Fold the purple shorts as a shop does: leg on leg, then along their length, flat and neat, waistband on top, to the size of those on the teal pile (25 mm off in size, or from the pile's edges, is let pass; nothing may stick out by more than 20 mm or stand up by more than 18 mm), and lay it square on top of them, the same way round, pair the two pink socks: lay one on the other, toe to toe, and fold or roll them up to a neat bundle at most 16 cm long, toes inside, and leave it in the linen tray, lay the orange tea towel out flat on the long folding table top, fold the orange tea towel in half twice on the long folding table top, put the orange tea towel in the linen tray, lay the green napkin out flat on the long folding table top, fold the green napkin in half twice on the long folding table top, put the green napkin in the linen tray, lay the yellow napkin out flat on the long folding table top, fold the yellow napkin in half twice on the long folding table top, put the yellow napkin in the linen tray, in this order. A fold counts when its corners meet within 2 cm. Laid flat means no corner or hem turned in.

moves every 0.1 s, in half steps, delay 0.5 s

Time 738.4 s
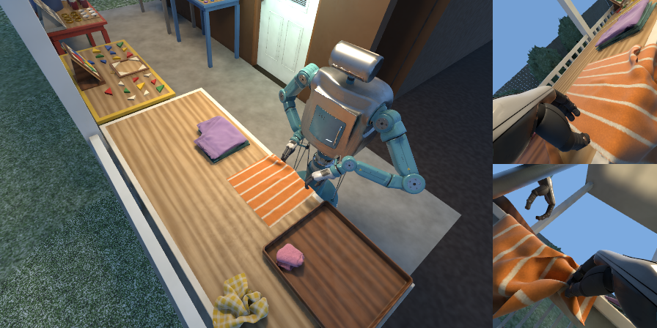C550 R569799507454562436464422450000t514541626i520555626m505552627e577752609 L595773441481598497596520519036t515479625i521428625m504427625e695732418

hold
hold
hold
hold
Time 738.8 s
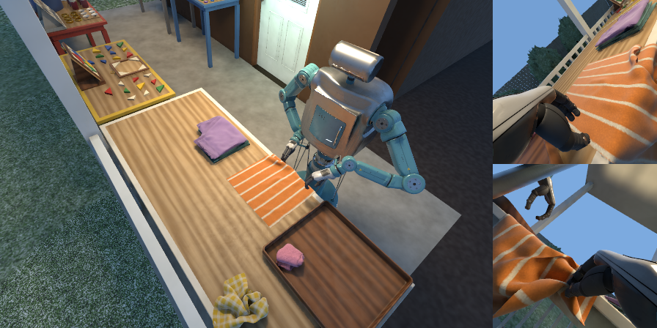C550 R569799507454562436464422450000t514541626i520555626m505552627e577752609 L595773441481598497596520519036t515479625i521428625m504427625e695732418

hold
hold
hold
hold
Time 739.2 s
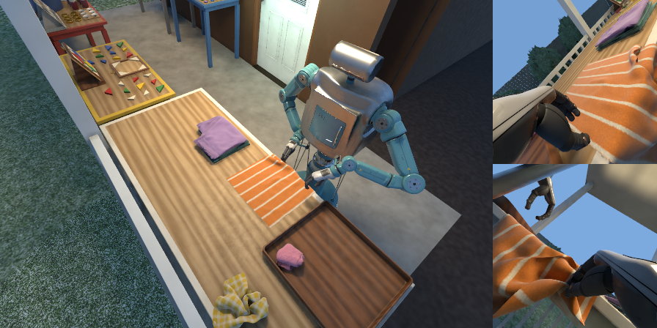C550 R569799507454562436464422450000t514541626i520555626m505553627e577752609 L595773441481598497596520519036t515479625i521428625m504427625e695732418

hold
hold
hold
R502502501t504531488i499482492
